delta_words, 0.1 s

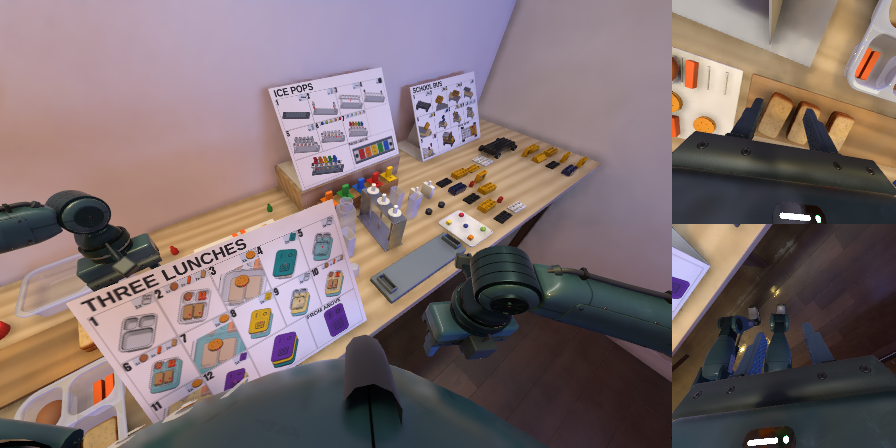R 192 455 160, 0 100 0, 100 0 8, 50. L -393 472 275, 7 99 -10, -78 -1 -63, 57. Base. Head 6 45. Camera 578, 0 70 71, 100 0 0

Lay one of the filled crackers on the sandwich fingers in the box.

R right 0 L right 18 down 1 away 61 tipaway 2 ccw 2 tipleft 1 open 1 B500500500
